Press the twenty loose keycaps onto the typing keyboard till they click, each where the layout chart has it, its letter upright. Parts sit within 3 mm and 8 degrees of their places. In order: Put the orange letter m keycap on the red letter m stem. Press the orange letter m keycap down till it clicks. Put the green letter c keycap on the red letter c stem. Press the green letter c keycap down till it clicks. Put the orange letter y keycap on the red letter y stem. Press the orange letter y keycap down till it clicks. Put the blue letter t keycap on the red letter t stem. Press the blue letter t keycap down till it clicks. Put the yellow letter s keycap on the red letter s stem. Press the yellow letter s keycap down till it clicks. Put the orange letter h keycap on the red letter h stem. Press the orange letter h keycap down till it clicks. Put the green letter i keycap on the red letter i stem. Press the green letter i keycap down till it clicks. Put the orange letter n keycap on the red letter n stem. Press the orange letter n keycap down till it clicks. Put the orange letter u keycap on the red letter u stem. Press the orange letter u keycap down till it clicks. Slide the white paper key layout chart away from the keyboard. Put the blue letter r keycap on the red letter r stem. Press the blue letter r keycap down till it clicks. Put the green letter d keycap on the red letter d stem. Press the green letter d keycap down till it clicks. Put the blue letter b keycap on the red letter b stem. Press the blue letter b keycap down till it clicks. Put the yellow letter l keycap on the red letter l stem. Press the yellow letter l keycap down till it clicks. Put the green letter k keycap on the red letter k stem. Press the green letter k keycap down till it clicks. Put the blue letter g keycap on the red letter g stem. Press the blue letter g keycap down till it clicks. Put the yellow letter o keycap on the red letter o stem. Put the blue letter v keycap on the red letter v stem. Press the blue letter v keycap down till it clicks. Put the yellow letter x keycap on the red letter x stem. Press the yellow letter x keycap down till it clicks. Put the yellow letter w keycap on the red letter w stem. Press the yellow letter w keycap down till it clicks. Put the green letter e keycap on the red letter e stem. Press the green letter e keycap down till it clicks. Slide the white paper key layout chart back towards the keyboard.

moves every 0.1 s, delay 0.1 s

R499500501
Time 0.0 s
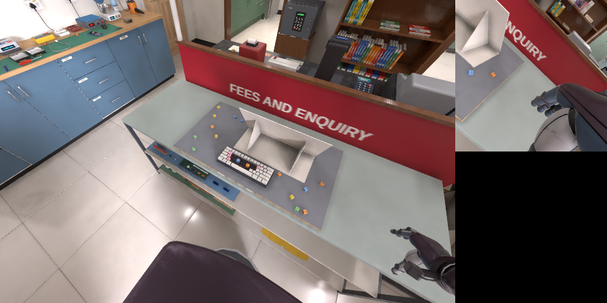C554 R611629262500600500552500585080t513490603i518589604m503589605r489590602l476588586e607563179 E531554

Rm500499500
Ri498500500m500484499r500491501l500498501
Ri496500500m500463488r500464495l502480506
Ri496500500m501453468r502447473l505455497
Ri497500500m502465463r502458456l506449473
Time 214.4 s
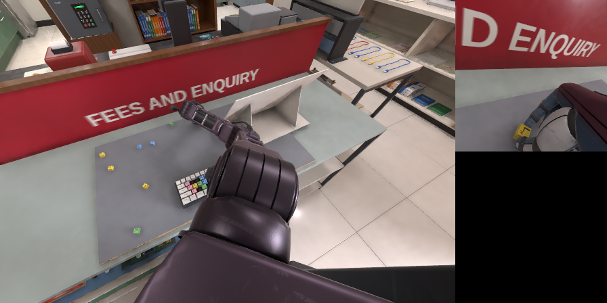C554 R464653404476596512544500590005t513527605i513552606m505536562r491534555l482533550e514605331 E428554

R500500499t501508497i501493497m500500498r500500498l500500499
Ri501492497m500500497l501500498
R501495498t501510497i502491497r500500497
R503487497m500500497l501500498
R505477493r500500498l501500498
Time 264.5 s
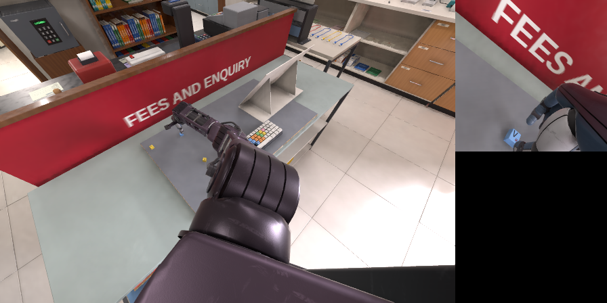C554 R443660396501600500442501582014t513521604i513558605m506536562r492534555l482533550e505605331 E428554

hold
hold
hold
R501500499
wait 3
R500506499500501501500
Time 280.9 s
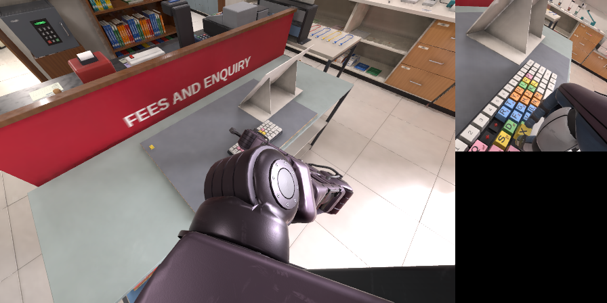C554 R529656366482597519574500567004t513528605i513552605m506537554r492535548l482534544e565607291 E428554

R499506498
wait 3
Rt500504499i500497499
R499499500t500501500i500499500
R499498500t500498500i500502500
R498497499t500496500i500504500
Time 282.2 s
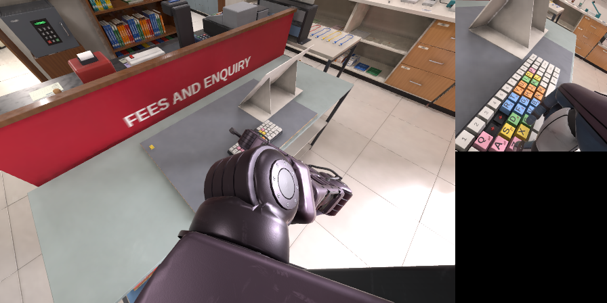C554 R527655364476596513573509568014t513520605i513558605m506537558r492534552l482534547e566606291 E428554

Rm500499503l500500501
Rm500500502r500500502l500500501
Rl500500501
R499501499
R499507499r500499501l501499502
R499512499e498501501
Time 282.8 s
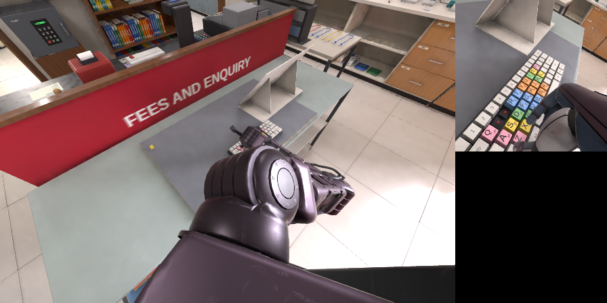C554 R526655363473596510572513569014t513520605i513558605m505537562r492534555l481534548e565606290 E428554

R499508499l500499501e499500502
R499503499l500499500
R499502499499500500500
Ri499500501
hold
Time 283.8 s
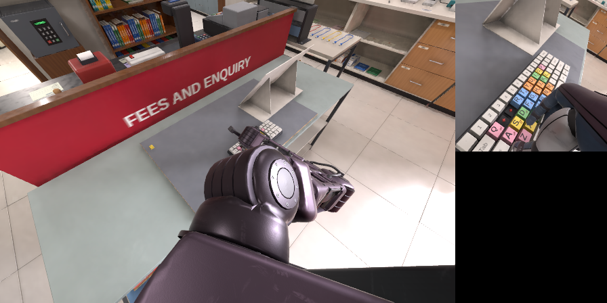C554 R521653364473596506563513576014t513520605i512558606m505537562r492533556l482532550e566604294 E428554

R450490505500469496500i501500500e494487535
R445496506500467496500e489487540
R442499506500466496500e483488541
R439499506501466496500e476489542
R435499506501466496500e469489544
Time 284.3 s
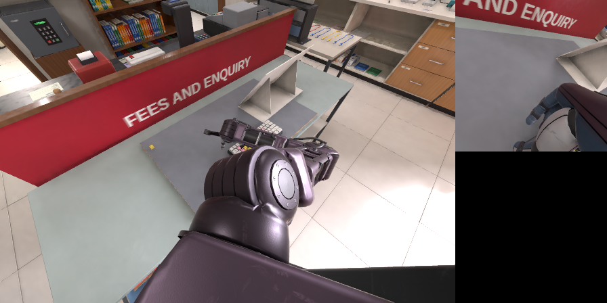C554 R492651367481598492509509599014t513520605i513558606m505537562r492533556l482532550e558598315 E428554

R434499506502468497500i499500500e463489543
R439499506502473497500
R446499505502478498500
R454498504502483499500
R460498503503485499500
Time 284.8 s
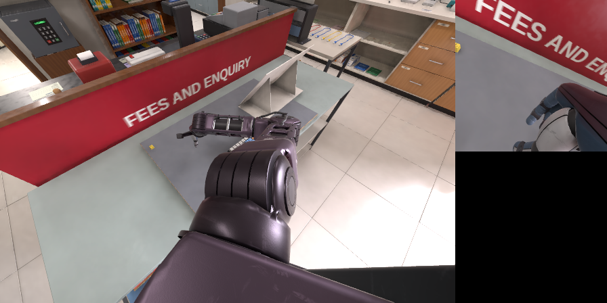C554 R462651370492599489463507593014t513520605i512558606m505537562r492533556l482532550e539594333 E428554

R462499503503487499500
R463500503502488499500
R461501503502489499500
R458502503503489499500
R455503503503490499500
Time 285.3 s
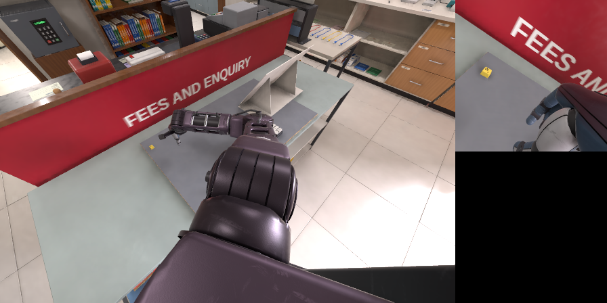C554 R441652372497600493443504582014t513520605i512558606m505537562r492533556l482532550e520598336 E428554

R452504503503490499500
R450506503504491499500
R452508503504492500500
R458510502503494500500
R467511501503496500500
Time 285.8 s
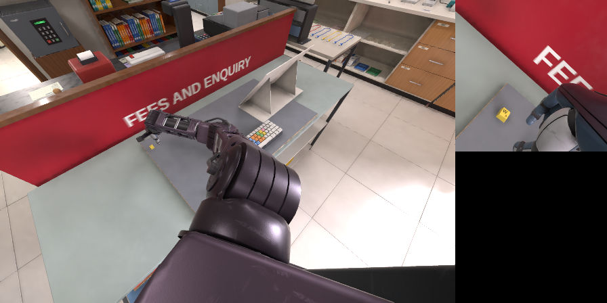C554 R417655375500600498431502572014t513520605i512558606m505537562r492533556l482532550e494602332 E428554

R479511500502498500500
R490509499501499500500
R497505499
hold
hold
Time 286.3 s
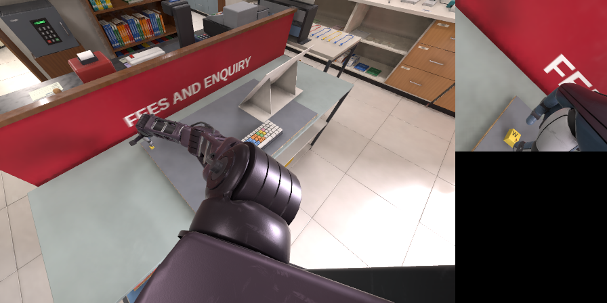C554 R410659375500600499429501570014t513520605i512558606m505537562r492533556l482532550e486602329 E428554

hold
hold
R501500499
R502499499
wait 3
R499508499
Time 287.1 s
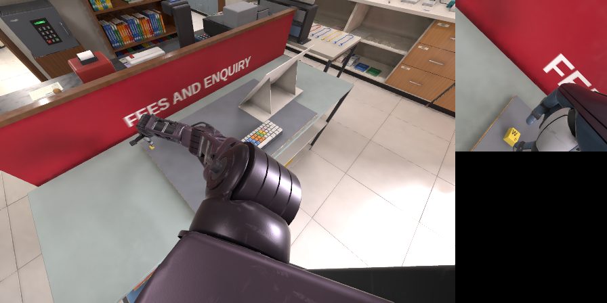C554 R411659375500600499429501570014t513520605i512558606m505537562r492533556l482532550e487602329 E428554

R498516500
R498517501501500500500
R499512501
R500507500
hold
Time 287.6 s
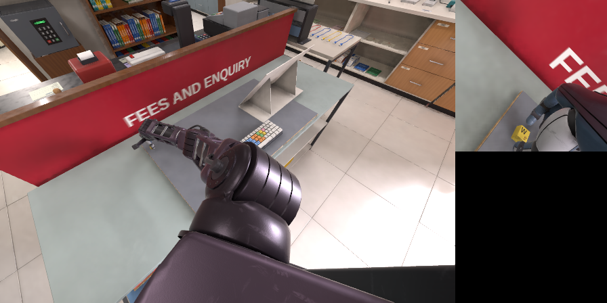C554 R410666376500600500429500570014t513520605i512558606m505537562r492533556l482532550e482603326 E428554

hold
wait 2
Rt500506500i501493500
hold
Rt500506500i501493500
Rt500506500i500493500
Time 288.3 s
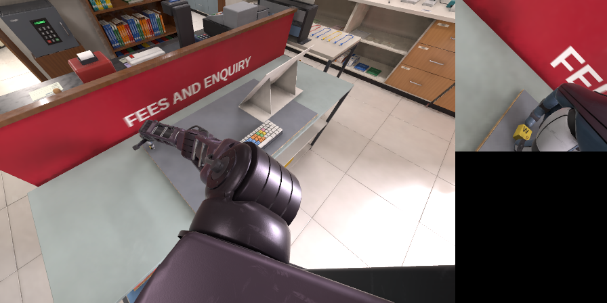C554 R410667376500600500429500570007t513525605i513553606m505537562r492533556l482532550e481603326 E428554

R501498499t500502499i500497499
R501493499500500501500t501506498i501493497m500500499r500501499
R503486500t501509497i502491496m500500497r500500497l501500498
R512476503497499502500t501510497
R523469508495497504500i501492498m500500497
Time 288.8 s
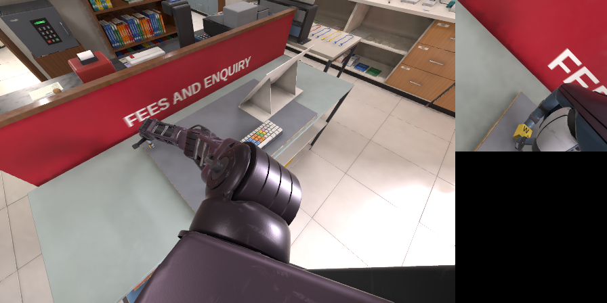C554 R411663376499600500429500570005t513526605i514550605m505537560r492534554l482532549e487602329 E428554

R539473511493495507500m500500497r500500498l500500498
R552480512491494508500r500500498
R555486509492494508500
R551491505494495506500t500508498i501491497m500500497r500500498l500501498e552481512
R545495501496496504500
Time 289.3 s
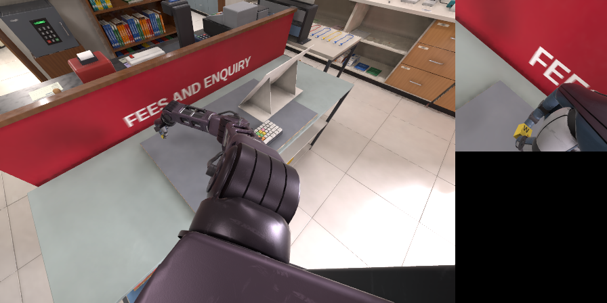C554 R433652381487598487423499564004t513527604i513551606m505537557r492533551l482533546e515596338 E428554

R541497498498497502500
R538499496499498502500t501508498r500501499l500501499
R535499496499498501500
R533499495499498500500
R531499495
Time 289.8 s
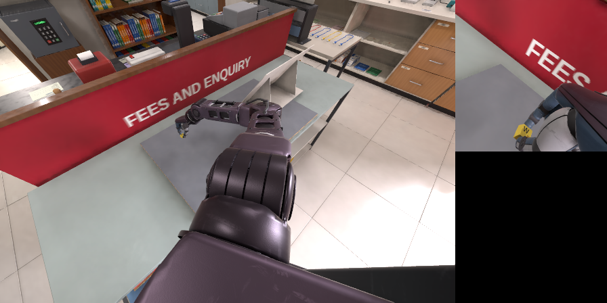C554 R454651380484597483420497560005t512526605i513550606m505537555r492534549l482534544e534586339 E428554

R531500495500499500500r499501499
R533501494
R539502493
R546502493501501499500
R552502493502503498500
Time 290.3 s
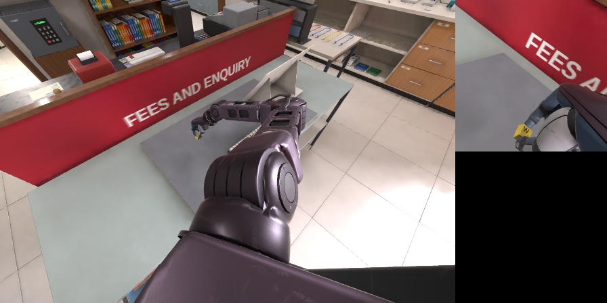C554 R474651377484597484419497559005t512526605i513550605m505537555r491535549l482534544e550583332 E428554

R555502492503504497500e536515464
R557502491504506495500e534527453
R557502491505507494500e527530449
R556502489506509492500e519531447
R554504488507509491500e514525450
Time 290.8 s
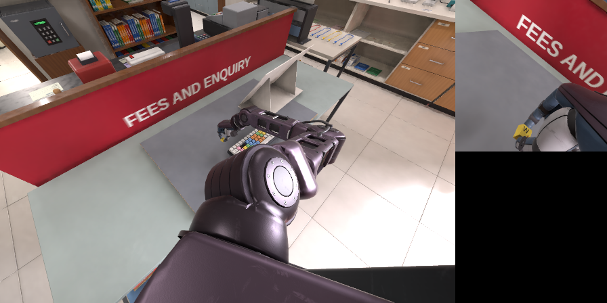C554 R505652374491599493426498567005t512526605i513550605m505537555r491535549l482534544e566595307 E428554

R538508491505507493500e508513468
R521511494503505495500
R508508497
hold
R499500499
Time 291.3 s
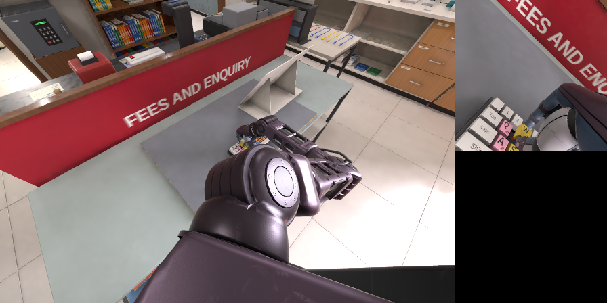C554 R520656371499600500433499574005t512526605i513550605m505537555r491535549l482534544e569599298 E428554

hold
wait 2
R497500499
R497500500
hold
hold
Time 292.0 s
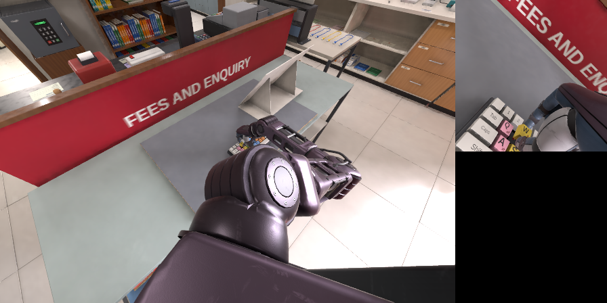C554 R520656371499600500433500574005t512526605i513550605m505537555r491535549l482534544e568599298 E428554

hold
R499505499
R499509499500501500500
R499507499
hold
hold
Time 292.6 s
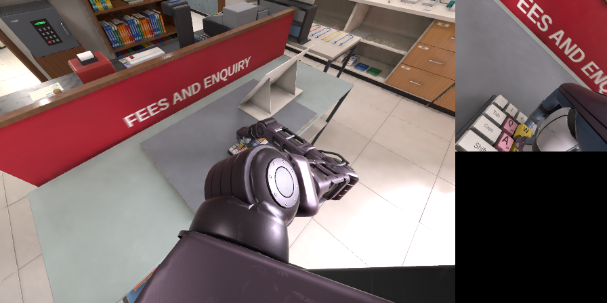C554 R520658371499600500433499574005t512526605i513550605m505537555r491535549l482534544e568600298 E428554

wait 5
R500499500t501504499i501496499
Rt499500500i500499500
R499498499t500498500i500502500
R499497499t500496500i499504500
R500495498498500498500t500494500i499507500m500500502r500500502l500500501
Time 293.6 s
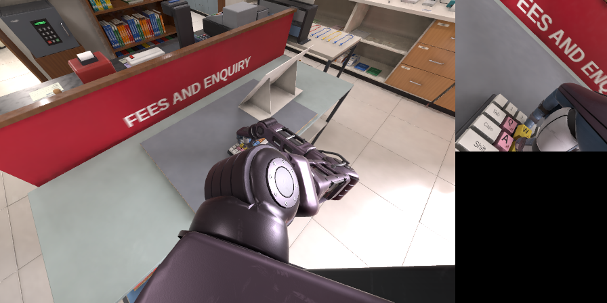C554 R520658371499600500433500574007t512524605i513552606m505537555r491535549l482534544e568600297 E428554

R502494496496500496500t500496500m500501503r500499504l500500502
R504493493494500494500m500500504r500500503l500499503e501497504
R506494492493500493500m500500503r500500503l500500503e498501503
R503496494495500495500l500500501e498502503
Rt501501500m500500502r500500502l500500501e498501503
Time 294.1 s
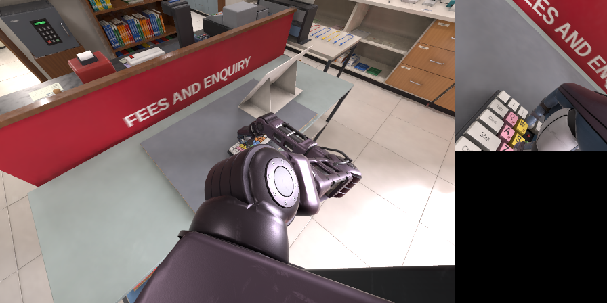C554 R523655368508599491434512574015t512520605i512559606m505537559r491535553l481534547e568598299 E428554

Rl500500501
Rm500500502r500500501
R499501500m500500502r500500501
R499506500l501500501
R499511499
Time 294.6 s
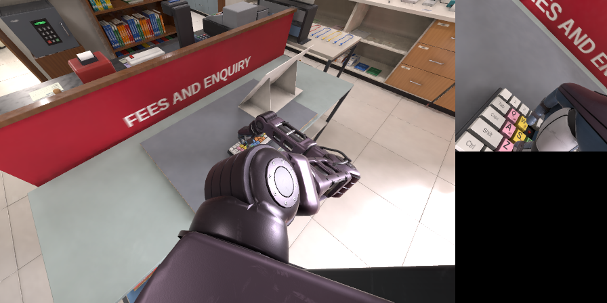C554 R523655368509599490434513574014t513521605i512559606m505537561r491535554l481534549e568599299 E428554

R499509499m500500501r500499501
Rl500499501
hold
Ri501501500
R499501498
R498494497
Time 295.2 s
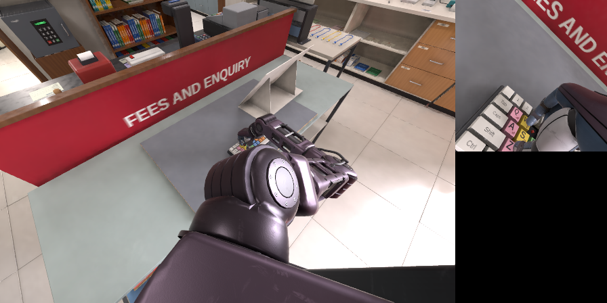C554 R523658368508599491434513574013t513521605i513558605m505537562r491534556l482533550e567600299 E428554

R496485493499502500500
R489482483500505500500
R483485472502509501500
R477492463502511501500
R473497458502512502500
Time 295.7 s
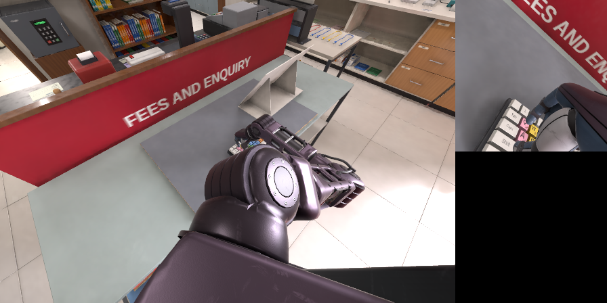C554 R516651357506599491443511581014t513521605i513558605m505537562r491534556l482533550e569602290 E428554

R470499453503512502500
R467500449503511502500e485523460
R468502451503509501500e491512471
R470505453503507501500e496505480
R472511455503505501500e497503483
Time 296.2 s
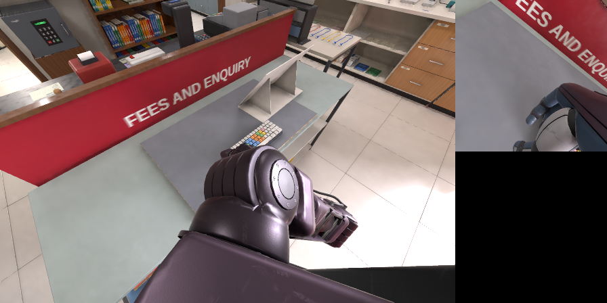C554 R500652332502600497459504591014t513521605i513558605m505537562r491534556l482533550e563611272 E428554

R475517459502503501500e496503487
R482518472501502501500e499501495
R491515486e501499503
R496509495500500500500e502499504
Re502499502
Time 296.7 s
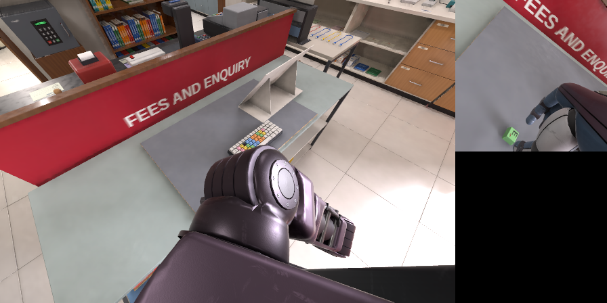C554 R492659319500600499463501593014t513521605i513558605m505537562r491534556l482533550e562612269 E428554

R499501499
hold
R499501500
R499508502e503499507
R498516503501500500500e503498513
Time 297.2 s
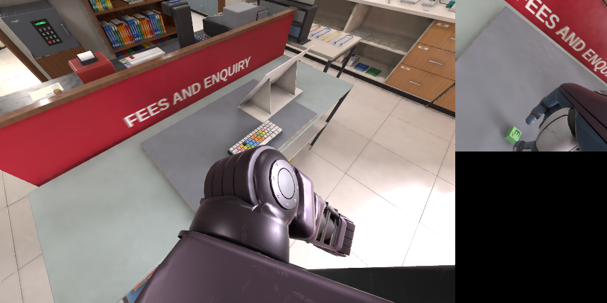C554 R492661319500600499463501593014t513521605i513558605m505537562r491534556l482533550e563612271 E428554

R498517502e502499512
R498514502e501500509
hold
R499502500500499500500
hold
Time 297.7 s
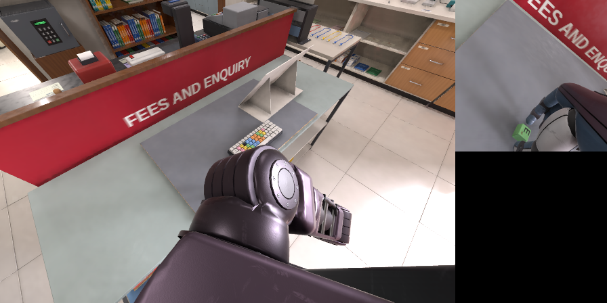C554 R491667320500600500462500593014t513521605i513558605m505537562r491534556l482533550e563612275 E428554

hold
R499500499t500506500i500495500
hold
Rt500505500i500495500
Rt500505500i500495500
Rt500505500i500494500
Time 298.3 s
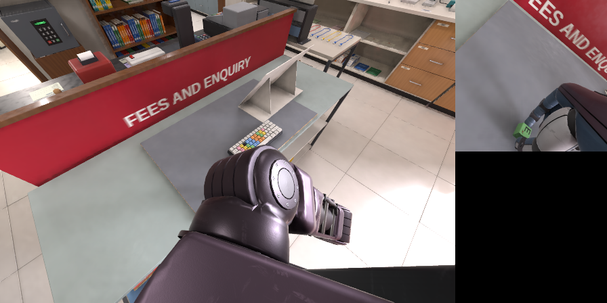C554 R491667320500600500462500592006t513526605i513554606m505537562r491534556l482533550e563612275 E428554

Rt500502499i500497499
Rt500506497i501493497m500500499r500500499l501500499
Rt500508497i501492497m500500497r500500497l501500498
R499498500t500509498
R500489501500499500500t501509498m500500497l501500498
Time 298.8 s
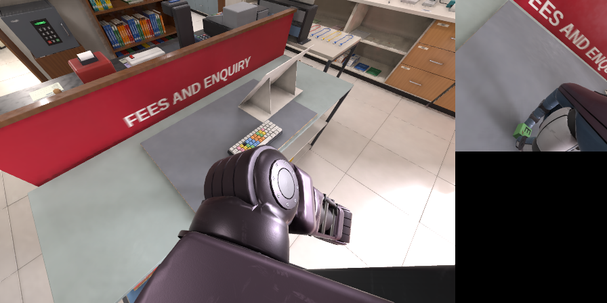C554 R491667320500600500462500593004t512527604i513551605m506537561r491534554l482533549e563612275 E428554

R503480504500496500500m500500497r500500498l500500498
R509474513500488500500i501492498r500500498
R515474520500480500500m500500497r500500498l500500498
R516480523499476501500e527448541
R516487524498476501500m500500498r500501498l501501498e519453532
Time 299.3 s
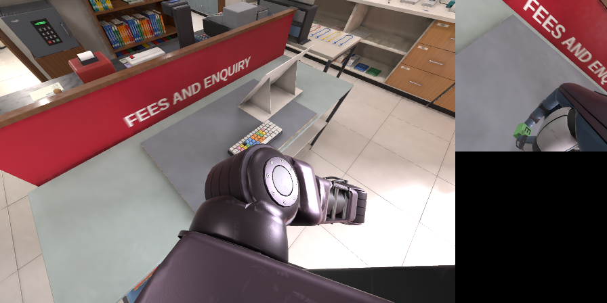C554 R496655327500600500443500582004t513528605i513552606m506537556r491533551l482533546e574594290 E428554

R516493524499477500500e511471515
R516495524500478500500e506488501
R513496521500482501500e502496500
R510498518499485500500e501497504
R509499516499486500500e498498508
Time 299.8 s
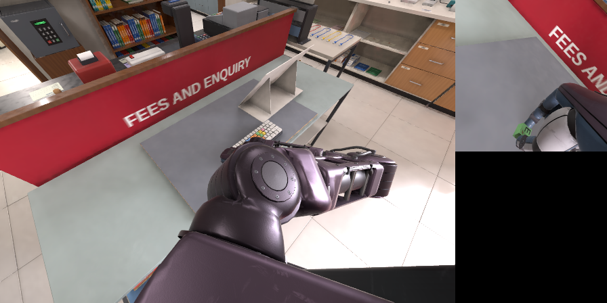C554 R505652339500600498416501554004t513528605i513552606m506537555r492534549l482534544e577586295 E428554

R509499516500486500500e497497511
R509499517500485500500e496496514
R508499517499484499500e494500515
R507499519499481499500e490508515
R507500521500478500500e485516515
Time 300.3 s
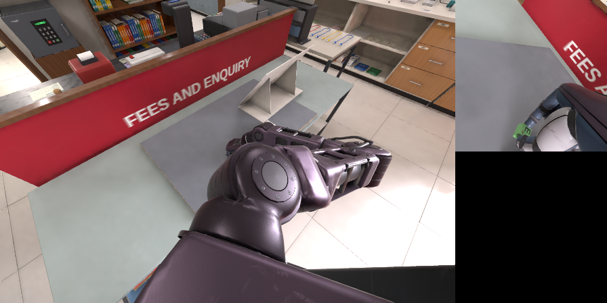C554 R510652349501600496404502528004t513528605i513552606m506537555r492534549l482534544e575586301 E428554

R505500522500474500500e480519519
R503499521499470500500m500500499r500501499l500501499e476512529
R501498520499468499500
R501499519500468499500e476490540
R504499519501469500500e477482540
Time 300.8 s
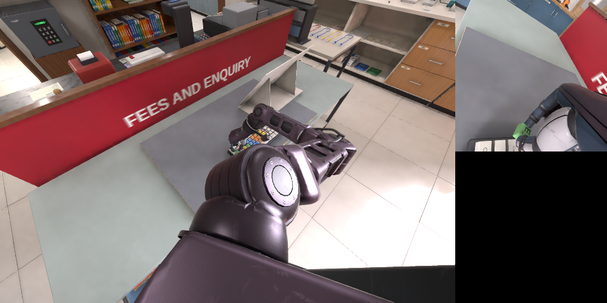C554 R513652360502600496403501475004t513528605i513552606m506537554r492535549l482535544e563589317 E428554

R509499519501473501500e477478538
R514500520502477501500e477480532
R517502520502482501500e477485526
R516505516502488501500e479489521
R513507512502492501500e480492517
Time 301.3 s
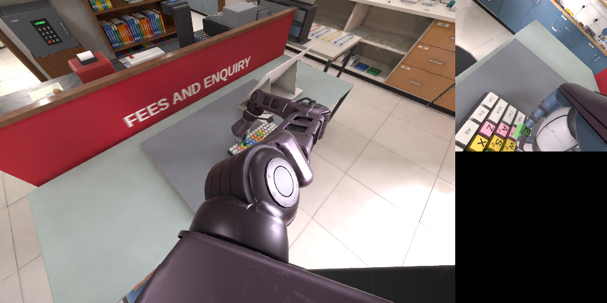C554 R520652371501600499422500437004t513528605i513552606m506537554r492535549l482535543e552580332 E428554

R508506507e485496511
R503504503501498500500e491500505
Re495501503
hold
hold
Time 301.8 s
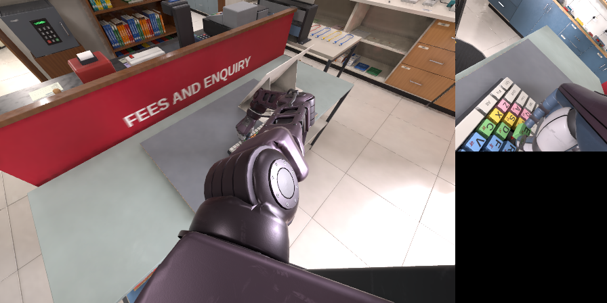C554 R523655374500600500426500432004t513528605i513552606m506537554r492535549l482535543e547579335 E428554

hold
hold
hold
R499499497
hold
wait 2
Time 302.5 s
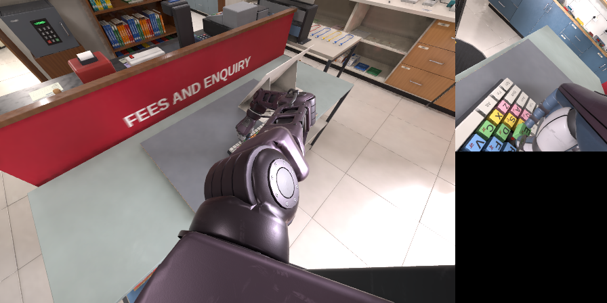C554 R523655374500600500426500433004t513528605i513552606m506537554r492535549l482535543e548579335 E428554

R499503499
R499506499
R499506499e493504503
R499505499e493502504
hold
